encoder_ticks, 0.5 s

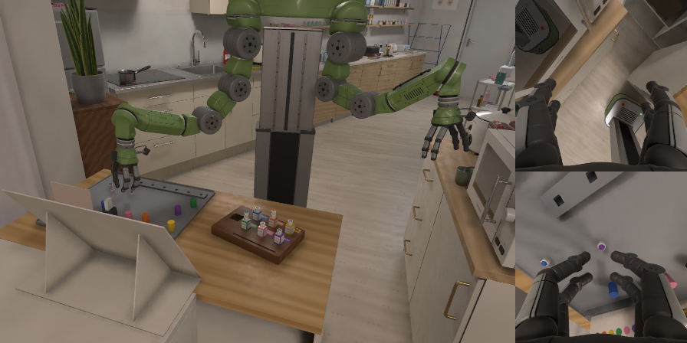R joints 53 11 24 72 139 122 38, 389 -587 55, 11 -9 -99, 67 74 0, 29, tips 19 -23 147, 18 22 146, -18 22 146, -18 -22 147. L joints 45 -16 83 60 67 -156 139, 390 509 254, 15 15 -98, 46 -89 -6, 126, tips 18 74 147, 18 -74 147, -18 -74 147, -18 74 147. Torso joints 807. Base. Camera 1491 -75 672, -90 -3 -43, -5 100 4
2646,2175,2319,2864,3634,3439,2476,29,19,-23,147,18,22,146,-18,22,146,-18,-22,147,2564,1868,2997,2734,2815,271,3628,126,18,74,147,18,-74,147,-18,-74,147,-18,74,147,807,0,0,2048

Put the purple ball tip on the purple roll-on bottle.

2644,2170,2318,2867,3635,3437,2478,29,19,-23,147,18,22,146,-18,21,146,-18,-22,147,2564,1869,2997,2734,2815,271,3628,126,18,74,147,18,-74,147,-18,-74,147,-18,74,147,807,0,0,2048
